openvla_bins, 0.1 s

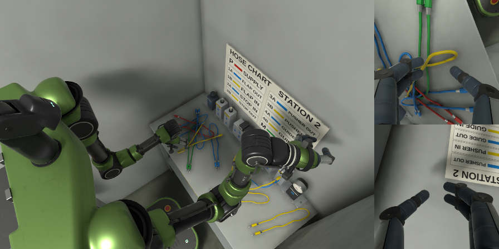R 381 66 693, 74 -12 66, -63 -48 62, 24, tips 0 -21 145, 12 20 147, -12 20 147. L -36 127 1367, 44 42 79, -90 16 41, 44, tips 0 31 145, 12 -29 146, -12 -30 146. Base. Camera 1277, -10 -52 -85

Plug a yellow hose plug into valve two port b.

128 128 128 128 128 128 48 128 128 128 128 128 128 128 128 128 126 126 125 132 131 132 91 128 128 128 128 128 128 128 128 128 128 128 128
